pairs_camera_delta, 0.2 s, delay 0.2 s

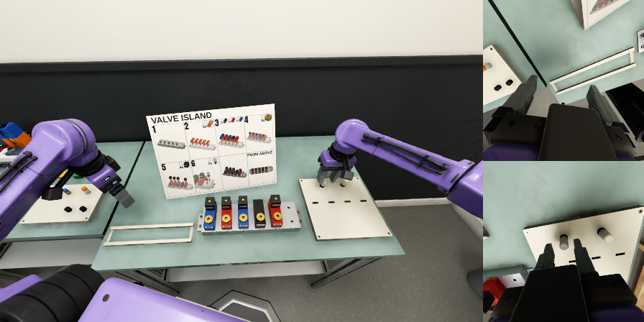R 306 62 668, 0 66 75, 100 -4 3, 37. L -359 94 534, 0 66 75, 84 41 -36, 92. Base. Head 14 49. Camera 610, 0 -66 -75

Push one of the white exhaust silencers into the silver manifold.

R: position x=+0 y=+14 z=+17 rotation rx=+0.2 ry=+0.1 rz=+0.0 | L: position x=+0 y=+0 z=+0
